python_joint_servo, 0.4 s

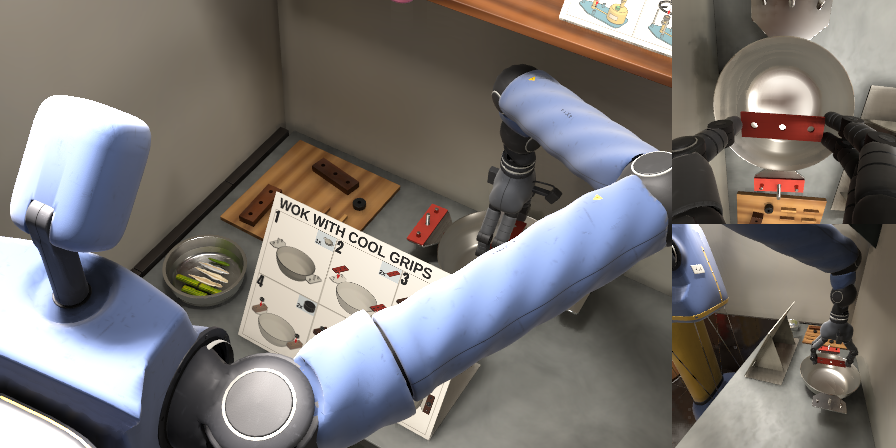R joints 105 39 -120 91 -69 11 -33, 836 -307 140, 0 0 -100, -99 10 0, 106, tips 0 -67 177, 15 62 178, -15 62 178. Torso joints 715. Base. Camera -450 -597 1549, 61 31 -73, 44 -90 -1
arm.servo_j([1.837, 0.676, -2.098, 1.597, -1.209, 0.189, -0.569])
arm.gripper.move(0.106)
arm.move_thumb(0.000, -0.067, 0.177)
arm.move_index(0.015, 0.062, 0.178)
arm.move_middle(-0.015, 0.062, 0.178)
torso.move(0.715)
base.move(0.000, 0.000, 0.000)

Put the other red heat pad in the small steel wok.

arm.servo_j([1.841, 0.725, -2.108, 1.593, -1.213, 0.186, -0.622])
arm.gripper.move(0.091)
arm.move_thumb(0.000, -0.061, 0.177)
arm.move_index(0.015, 0.056, 0.178)
arm.move_middle(-0.015, 0.057, 0.178)
